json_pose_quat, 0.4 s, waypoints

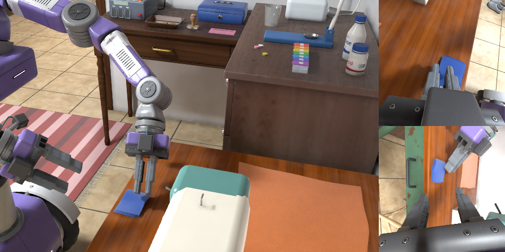R 481 -243 863, 76 31 -57, 53 21 82, 50. L 613 -167 800, 10 -70 -71, -99 -15 0, 14. Camera 872 -837 1390, -20 84 -51, 97 25 3
{"right": {"position": [0.481, -0.243, 0.863], "rotation": [0.258, 0.497, 0.734, 0.385], "gripper": 0.050}, "left": {"position": [0.613, -0.167, 0.800], "rotation": [0.251, 0.702, -0.601, 0.289], "gripper": 0.014}}

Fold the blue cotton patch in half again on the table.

{"left": {"position": [0.590, -0.130, 0.853], "rotation": [0.251, 0.699, -0.605, 0.289], "gripper": 0.050}}
